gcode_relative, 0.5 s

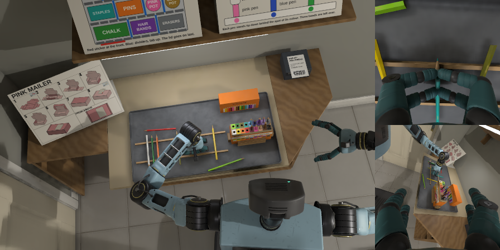R 356 -181 318, 15 88 -45, 87 10 49, 112, tips 19 -66 131, 19 66 131, -19 66 131, -19 -66 131. L 416 294 7, 0 0 -100, -20 98 0, 0, tips 19 7 108, 19 -7 108, -19 -7 108, -19 8 108. Base. Camera -169 115 1729, 38 12 -92, 6 -99 -10

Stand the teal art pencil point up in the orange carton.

T2 G91 G1 X0.6 Y-0.4 Z18.7
T2 M100 (thumb) 0.0 -1.8 -1.3
T2 M100 (index) 0.0 2.6 -1.4
T2 M100 (middle) 0.0 2.5 -1.5
T2 M100 (ring) 0.0 -3.0 -1.4
